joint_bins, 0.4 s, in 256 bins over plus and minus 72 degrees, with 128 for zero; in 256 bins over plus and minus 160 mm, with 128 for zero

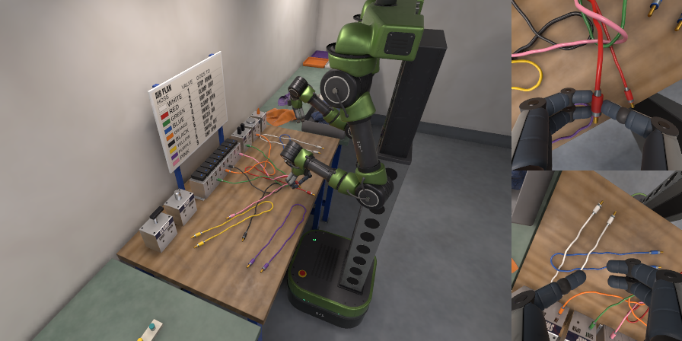R joints -5 -10 136 -40 -106 -142, 359 -277 201, -15 -10 -98, -58 82 1, 26, tips 0 -22 129, 12 21 130, -12 21 130. L joints -16 -32 130 38 -105 72, 234 106 77, 13 -5 -99, -63 -77 -5, 8, tips 0 13 127, 12 -12 130, -12 -12 130. Torso joints 707. Base. Camera -28 1095 969, 34 -71 -62, -91 -41 -3

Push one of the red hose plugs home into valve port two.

128 128 128 128 128 128 53 128 128 128 128 128 128 128 128 128 133 138 122 92 120 57 0 128 128 128 128 128 128 128 128 128 128 128 128 128
